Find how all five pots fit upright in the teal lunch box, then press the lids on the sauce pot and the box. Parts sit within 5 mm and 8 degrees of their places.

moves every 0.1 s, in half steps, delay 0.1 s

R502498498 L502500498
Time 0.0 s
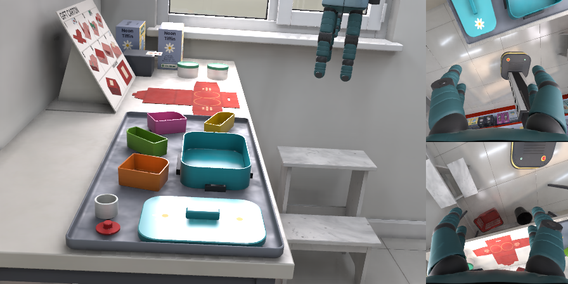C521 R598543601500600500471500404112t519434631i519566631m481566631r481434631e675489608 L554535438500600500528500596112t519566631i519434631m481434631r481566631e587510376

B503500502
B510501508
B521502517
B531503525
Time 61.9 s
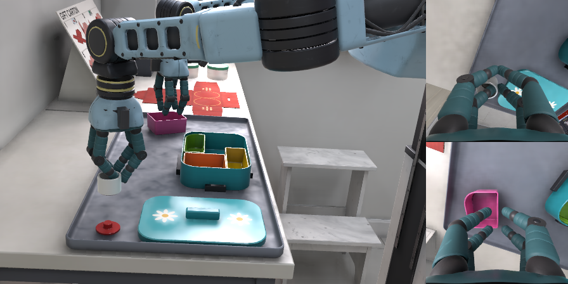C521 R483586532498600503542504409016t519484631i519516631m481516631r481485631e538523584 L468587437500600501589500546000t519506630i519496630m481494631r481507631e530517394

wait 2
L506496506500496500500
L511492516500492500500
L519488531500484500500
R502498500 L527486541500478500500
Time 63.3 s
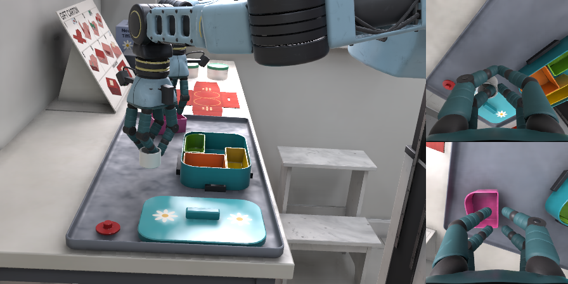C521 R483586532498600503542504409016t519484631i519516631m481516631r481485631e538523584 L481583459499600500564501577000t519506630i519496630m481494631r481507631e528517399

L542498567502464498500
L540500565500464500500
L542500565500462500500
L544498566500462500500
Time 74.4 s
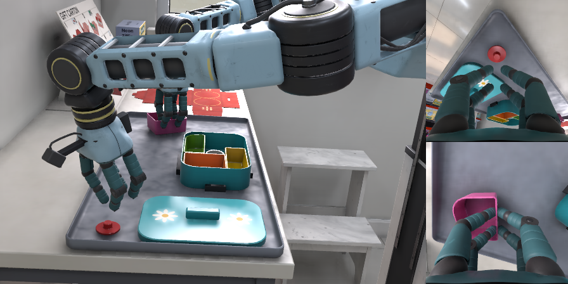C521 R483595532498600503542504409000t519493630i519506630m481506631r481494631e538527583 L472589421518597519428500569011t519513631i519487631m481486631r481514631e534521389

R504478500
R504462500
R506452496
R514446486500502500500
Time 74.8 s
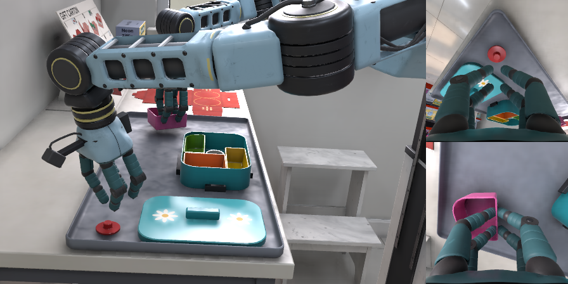C521 R483591532498600504541505409000t519493630i519506630m481506631r481494631e538526583 L471589421518597519428500569011t519513631i519487631m481486631r481514631e534521389

R523448473502506500500
R535460459502512500500e488488492
R544474447500516500500
R548484442500518500500
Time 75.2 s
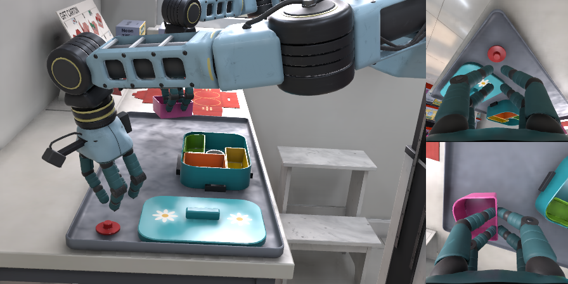C521 R487583527498600505537505407000t519493630i519506630m481506631r481494631e537523583 L472589421518597519428500569011t519513631i519487631m481486631r481514631e534521389

R546490440500518500500
R546492440500518500500
R546494440500518500500
R546498440498520500500
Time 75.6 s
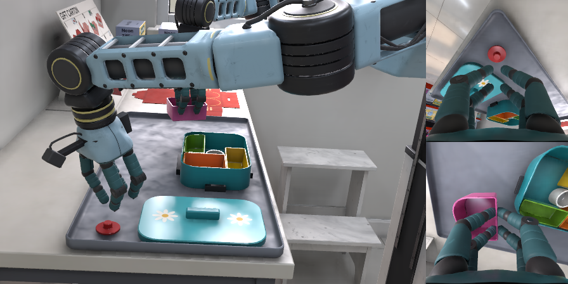C521 R495581516498600505526506404000t519493630i519506630m481506631r481494631e535524580 L472589421518597519428500569011t519513631i519487631m481486631r481514631e534521389

R544500437498520498500
R546500438500518498500
R548498438500518500500
R548500440500518500500
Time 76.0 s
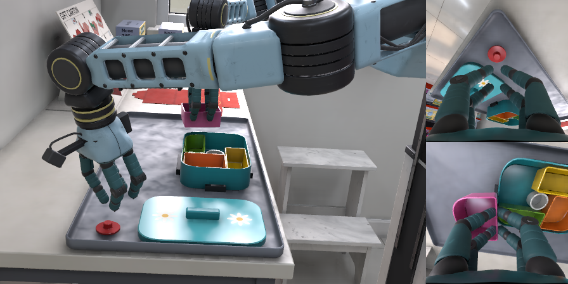C521 R503581505499600505515505401000t519493629i519506630m481506631r481494631e532527574 L472589421518597519428500569011t519513631i519487631m481486631r481514631e534521389

R548500442500518500500
R544502445500516500500
R540504449500514500500
R531504461500510500500
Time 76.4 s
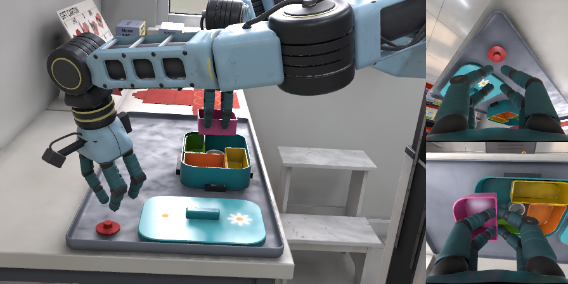C521 R511582495499600506504506400000t519493629i519506630m481506631r481494631e530530567 L472589421518597519428500569011t519513631i519487631m481486631r481514631e534521389

R523504473500508500500
R515502484
hold
hold
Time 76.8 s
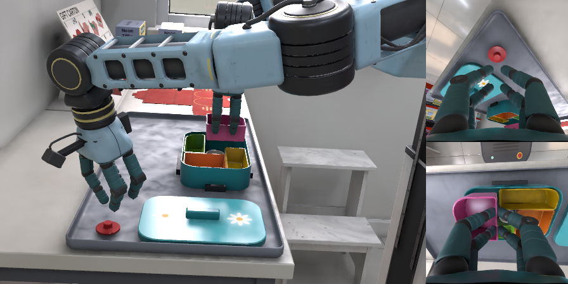C521 R515582490499600506500506400000t519493629i519506630m481506631r481494631e529532562 L472589421518597519428500569011t519513631i519487631m481486631r481514631e534521389

Rt500516492r500529480
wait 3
R502502504
R504504504498498500500
R504510504
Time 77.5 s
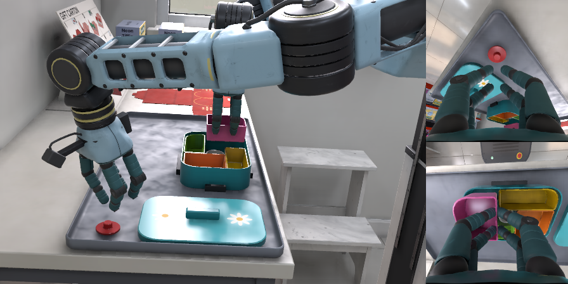C521 R515583490499600506500506400000t518493630i519506630m481506631r481494631e529533562 L472589421518597519428500569011t519513631i519487631m481486631r481514631e534521389

R504514504
R502518504
R502520502
R502522502
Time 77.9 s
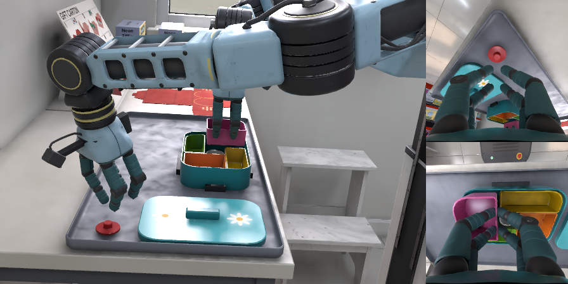C521 R515585490499600505501505400000t518493630i519506630m481506631r481494631e530533563 L472589421518597519428500569011t519513631i519487631m481486631r481514631e534521389

R504522500
R504520502
R502516502
R502512502
